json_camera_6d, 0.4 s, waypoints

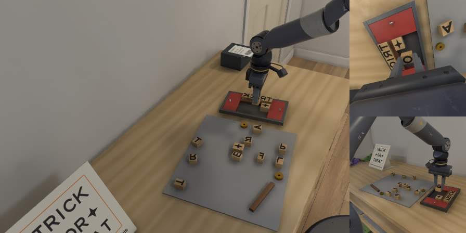R 312 -72 1136, 7 78 63, -43 59 -68, 29. Camera 1553, -7 -77 -63
{"arm": {"position": [0.312, -0.072, 1.136], "rotation": [0.902, 0.218, -0.374, -0.427, 0.591, -0.684], "gripper": 0.029}}

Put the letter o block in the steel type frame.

{"arm": {"position": [0.320, -0.072, 1.150], "rotation": [0.903, 0.216, -0.372, -0.423, 0.595, -0.683], "gripper": 0.020}}
